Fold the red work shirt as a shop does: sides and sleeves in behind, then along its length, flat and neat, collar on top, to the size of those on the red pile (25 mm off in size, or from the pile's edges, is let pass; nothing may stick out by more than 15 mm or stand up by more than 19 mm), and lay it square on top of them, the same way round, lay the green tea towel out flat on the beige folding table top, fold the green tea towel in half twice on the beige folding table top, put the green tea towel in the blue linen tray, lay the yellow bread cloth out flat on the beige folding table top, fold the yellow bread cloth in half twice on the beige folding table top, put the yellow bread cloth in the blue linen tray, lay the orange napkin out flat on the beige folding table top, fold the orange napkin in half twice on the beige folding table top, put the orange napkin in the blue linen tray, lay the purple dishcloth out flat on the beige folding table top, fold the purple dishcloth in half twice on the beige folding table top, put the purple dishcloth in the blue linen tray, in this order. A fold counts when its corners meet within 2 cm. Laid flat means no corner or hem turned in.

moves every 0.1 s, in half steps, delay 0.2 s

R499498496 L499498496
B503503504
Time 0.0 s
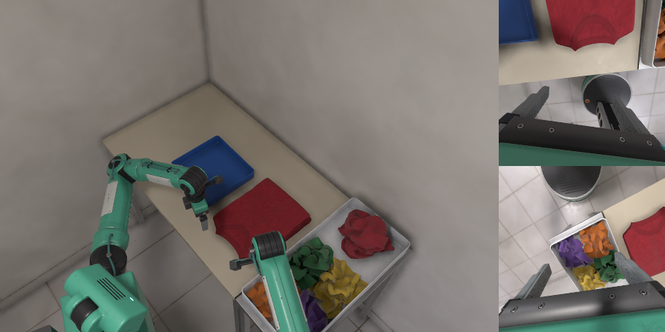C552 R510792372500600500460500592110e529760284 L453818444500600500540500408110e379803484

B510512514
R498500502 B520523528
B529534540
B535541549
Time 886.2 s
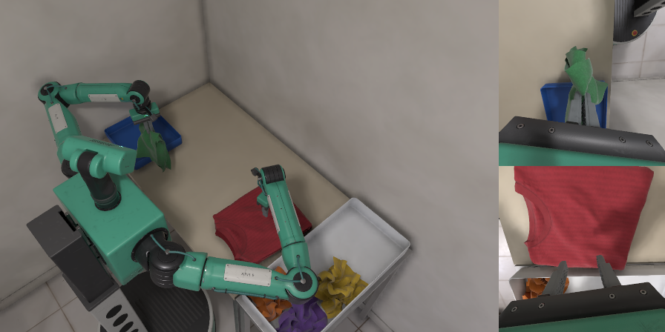C552 R517834459501600500564499577050e535796370 L390818548501600499411500454003e299781558

L449494539502492500500
L449496539500492502500
L449498541500492502500
L449498541502492500500
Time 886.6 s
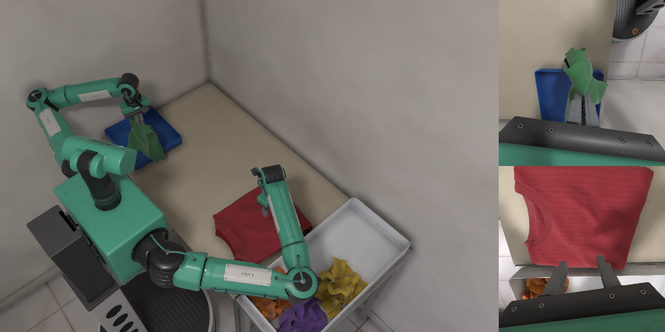C552 R517834460501600500564499577050e535796370 L380816557500600500415500447003e289783552

L447498542502492500500
L447498542500492500500
L449498541500494500500
L451498541500494500500e479512481
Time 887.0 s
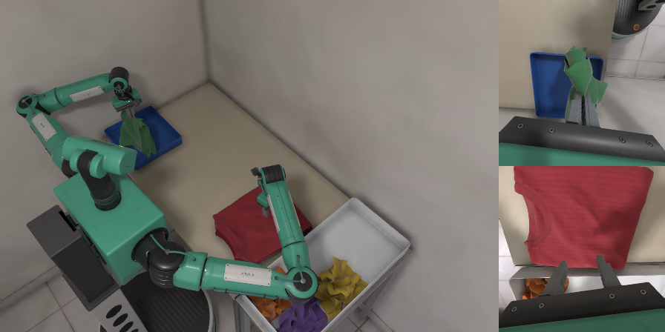C552 R517834460501600500564499577050e535796370 L369816566500600500418500442003e281785545

L451498541502492500500
L453500539502492502500
L456506534500492502500
L463514527500494500500
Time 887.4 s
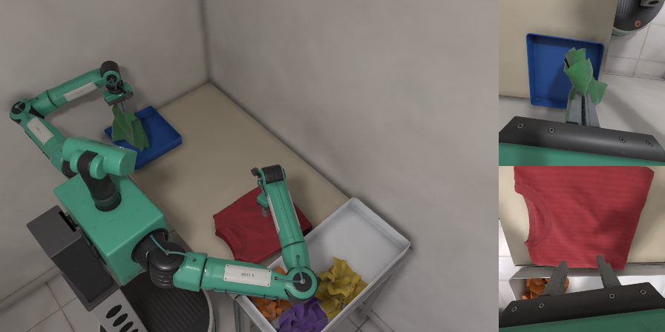C552 R517834460501600500564499577050e535797370 L357817576501600500421500438003e275788539

L476524517
Re498500502 L487532508e493508493
L494538503
L500540502
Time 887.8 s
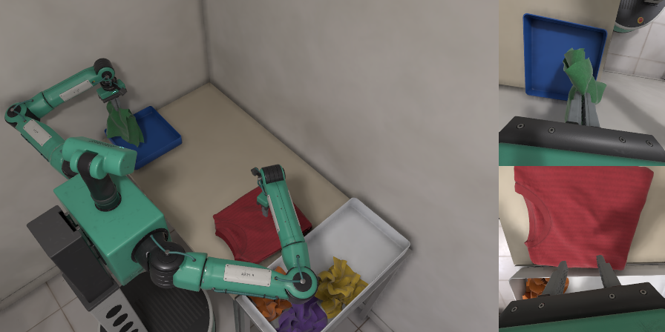C552 R517834460501600500564499577050e535797370 L351821582500600499423500436003e272789536

L504544501
L509538505
L514536510
L518536514
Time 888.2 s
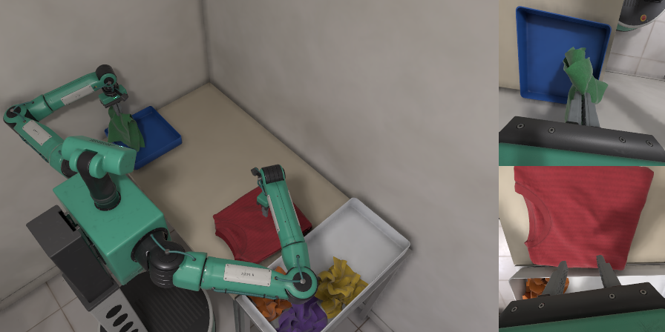C552 R517834460501600500564499577050e535797370 L351830583500600499423500436003e272789536

L522536515
L524534515
L524532515
L522534515
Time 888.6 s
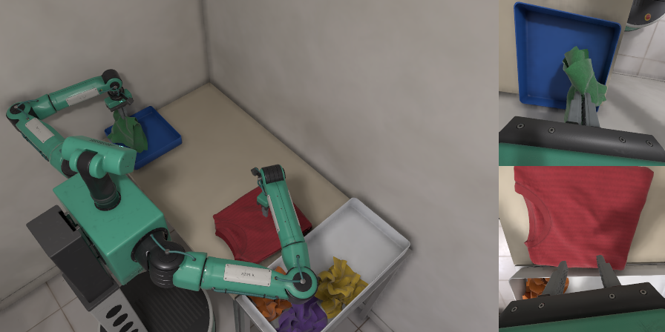C552 R517834460501600500564499577050e535797370 L355838586500600499423500436003e275788539

L523534517
L523532517
L523532517
L523534517
